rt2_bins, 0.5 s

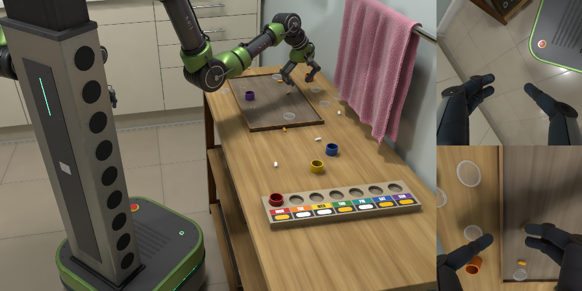R 570 -393 808, -2 2 -100, -79 61 3, 46, tips 0 -32 129, 12 31 131, -12 31 131. L 189 236 687, 34 5 -94, -93 -14 -34, 49, tips 0 34 146, 12 -33 147, -12 -33 147. Base. Camera -733 -982 1482, 67 49 -55, 58 -81 -3

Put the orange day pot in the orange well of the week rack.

0 205 138 123 129 129 144 161 128 128 128 128 128 128 128 128 128 128 128 128 128 128 128 155 128 128 128 128 128 128 128 128 128 128 128 128
